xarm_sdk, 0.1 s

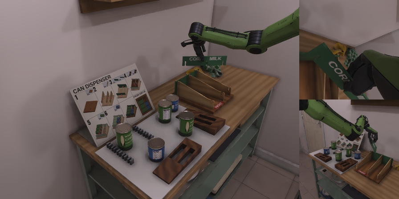R 393 -603 1079, -41 -2 -91, 4 -100 0, 1, tips 15 37 124, 24 53 125, 6 53 125, -10 38 59. Base. Camera 619 615 1541, 6 -85 -52, -100 -5 -2
arm.set_servo_cartesian([393.2, -603.0, 1078.9, 179.8, 24.2, 2.4])
arm.set_gripper_position(6)
arm.move_thumb(15.0, 37.1, 123.8)
arm.move_index(24.2, 52.7, 125.3)
arm.move_middle(5.5, 52.9, 125.0)
arm.move_ring(-10.0, 37.7, 58.7)
base.move(0.0, 0.0, 0.0)

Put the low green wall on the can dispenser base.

arm.set_servo_cartesian([393.0, -602.5, 1079.5, 179.8, 24.2, 2.4])
arm.set_gripper_position(2)
arm.move_thumb(17.0, 54.7, 116.9)
arm.move_index(21.8, 43.2, 121.5)
arm.move_middle(5.1, 43.3, 120.1)
arm.move_ring(-10.0, 37.6, 58.6)
base.move(0.0, 0.0, -5.3)
